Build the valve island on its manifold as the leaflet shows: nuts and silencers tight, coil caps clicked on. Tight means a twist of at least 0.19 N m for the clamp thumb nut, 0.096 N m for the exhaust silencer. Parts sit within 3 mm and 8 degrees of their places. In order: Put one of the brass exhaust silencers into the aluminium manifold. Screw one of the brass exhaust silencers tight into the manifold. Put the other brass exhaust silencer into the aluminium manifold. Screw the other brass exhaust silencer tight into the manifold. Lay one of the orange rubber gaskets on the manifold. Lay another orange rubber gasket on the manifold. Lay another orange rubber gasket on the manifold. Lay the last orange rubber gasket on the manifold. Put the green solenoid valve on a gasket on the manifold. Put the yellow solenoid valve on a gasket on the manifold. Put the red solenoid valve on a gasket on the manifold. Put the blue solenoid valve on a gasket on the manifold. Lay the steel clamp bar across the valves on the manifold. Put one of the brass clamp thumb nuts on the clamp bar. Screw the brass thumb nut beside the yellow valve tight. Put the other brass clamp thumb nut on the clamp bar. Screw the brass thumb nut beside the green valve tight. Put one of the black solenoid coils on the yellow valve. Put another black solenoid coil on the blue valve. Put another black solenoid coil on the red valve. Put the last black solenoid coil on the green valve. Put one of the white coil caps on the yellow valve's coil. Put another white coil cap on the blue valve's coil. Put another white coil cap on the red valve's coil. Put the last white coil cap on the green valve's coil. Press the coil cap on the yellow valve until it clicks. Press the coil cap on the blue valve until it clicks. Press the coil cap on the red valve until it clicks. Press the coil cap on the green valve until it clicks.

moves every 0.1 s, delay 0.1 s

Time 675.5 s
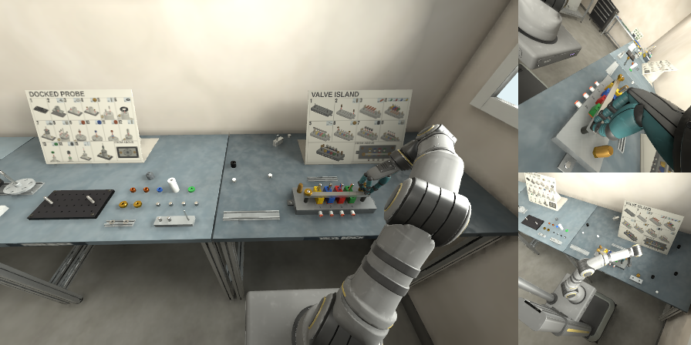C544 R588617350498600500400498499001t513529604i518542605m503543605e565564294

R500500501500556500500
R499500501500568500500
R499500502500571500500t501506498i499496498
R500499502500571500500t501507498i499496498m500498499
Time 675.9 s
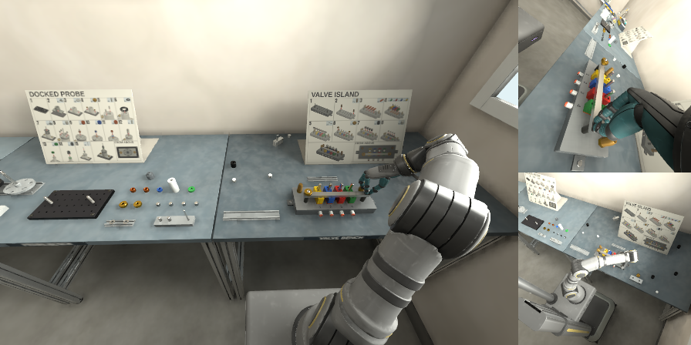C544 R588618351499600501412498548000t512530604i518541605m503543605e560557286

R500499502501572500500t501508498i499495498
R501499501500572499500t501509497
R501499501500568499500t501510497m501497498
R501499501500561499500i500496498
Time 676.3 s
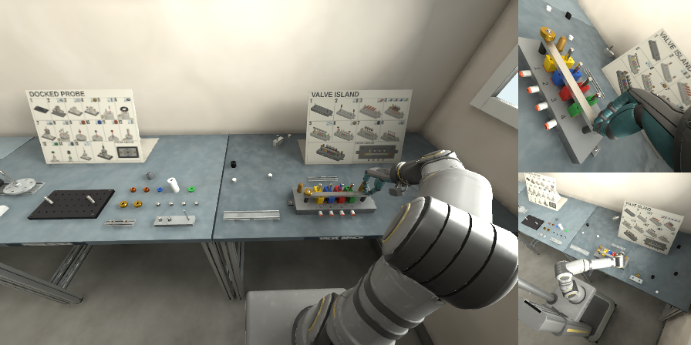C544 R589618351500600501477499597000t512531604i517538604m503543605e547549271

R501499502501554499500i500496498m501494497
R500499502501550499500t502508497m500495498
R500499503501549499500
R500499503500548499500i499497499
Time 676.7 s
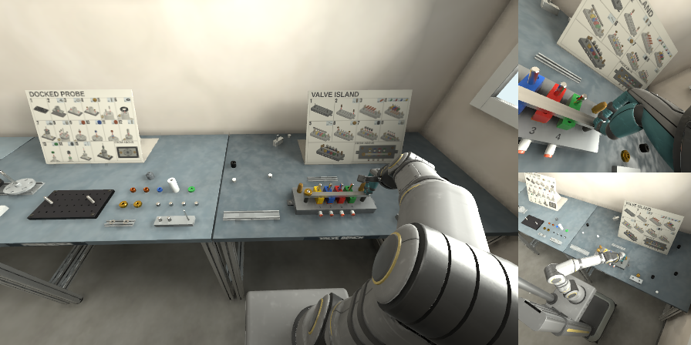C544 R589618351501600501543499590000t511533603i518536603m504543605e539548263

R501499503500552499500
R502499503500559499500t503508498i499496498m500497499
R503498502500566498500
R504498502500570498500
